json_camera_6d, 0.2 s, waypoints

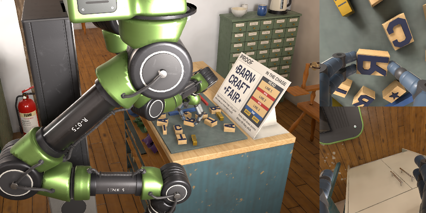R 27 389 936, 27 83 49, 94 -33 3, 126, tips 0 -75 146, 12 74 147, -12 74 147. L 142 61 1637, 1 88 47, -89 -20 41, 45, tips 0 31 145, 12 -31 147, -12 -31 147. Base. Camera 876, -1 -89 -47
{"right": {"position": [0.027, 0.389, 0.936], "rotation": [-0.185, -0.456, 0.871, 0.944, -0.327, 0.030], "gripper": 0.126, "thumb": [0.000, -0.075, 0.146], "index": [0.012, 0.074, 0.147], "middle": [-0.012, 0.074, 0.147]}, "left": {"position": [0.142, 0.061, 1.637], "rotation": [-0.455, 0.421, -0.785, -0.890, -0.202, 0.408], "gripper": 0.045, "thumb": [0.000, 0.031, 0.145], "index": [0.012, -0.031, 0.147], "middle": [-0.012, -0.031, 0.147]}, "base": [0.000, 0.000, 0.000]}

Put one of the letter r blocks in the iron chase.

{"right": {"position": [0.027, 0.389, 0.936], "rotation": [-0.185, -0.457, 0.870, 0.945, -0.327, 0.029], "gripper": 0.126, "thumb": [0.000, -0.075, 0.146], "index": [0.012, 0.074, 0.147], "middle": [-0.012, 0.074, 0.147]}, "left": {"position": [0.141, 0.040, 1.631], "rotation": [-0.453, 0.475, -0.754, -0.890, -0.200, 0.409], "gripper": 0.030, "thumb": [0.000, 0.020, 0.143], "index": [0.012, -0.022, 0.145], "middle": [-0.012, -0.022, 0.145]}, "base": [0.000, 0.000, 0.000]}
